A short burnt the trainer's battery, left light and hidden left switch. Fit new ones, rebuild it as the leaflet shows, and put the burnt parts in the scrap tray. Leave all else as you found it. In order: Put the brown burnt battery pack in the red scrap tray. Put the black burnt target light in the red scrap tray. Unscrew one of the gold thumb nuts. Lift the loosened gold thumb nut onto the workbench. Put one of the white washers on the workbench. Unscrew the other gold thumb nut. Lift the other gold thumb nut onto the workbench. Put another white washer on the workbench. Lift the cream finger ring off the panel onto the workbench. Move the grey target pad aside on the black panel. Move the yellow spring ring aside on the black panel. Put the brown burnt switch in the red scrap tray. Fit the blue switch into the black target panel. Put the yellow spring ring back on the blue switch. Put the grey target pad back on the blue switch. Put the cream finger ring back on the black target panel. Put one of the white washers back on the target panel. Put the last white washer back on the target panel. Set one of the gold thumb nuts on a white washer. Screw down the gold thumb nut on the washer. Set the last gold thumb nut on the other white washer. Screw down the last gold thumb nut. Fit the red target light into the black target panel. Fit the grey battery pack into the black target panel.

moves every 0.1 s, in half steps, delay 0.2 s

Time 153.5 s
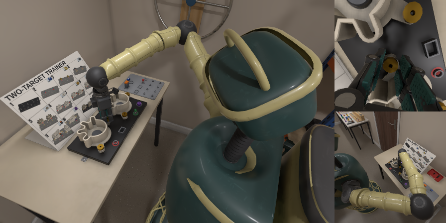C545 R441665399500600500552500415034e532584475

R500502498500516500500
R500504500500532500500
R500502498500544500500
R500500498500556500500e499486494
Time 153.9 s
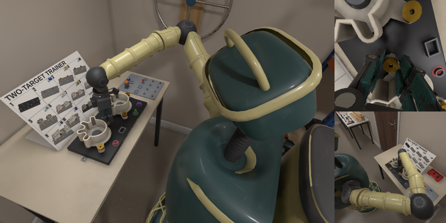C545 R441665399500600500548500412030e532584475

R500498500500576500500
R500498500500592500500e500474488
R500498498500596498500
R500500498500598500500e501470484
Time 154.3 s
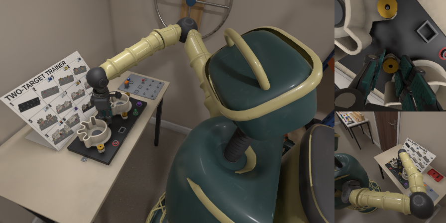C545 R441665399500600500505500400030e532580473

R500500498500598500500
R500498500500598500500e503466482
R496498501500598500500
R498500500500598500500e500464478
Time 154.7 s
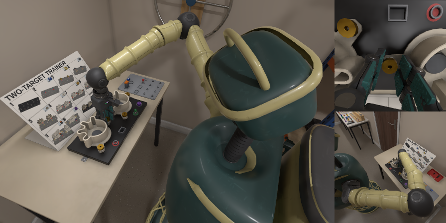C545 R442666399500600500436500423030e532573470

R500498500500598500500
R500498500500600500500e501462474
R500500498500600500500
R500500498500598500500e499460469
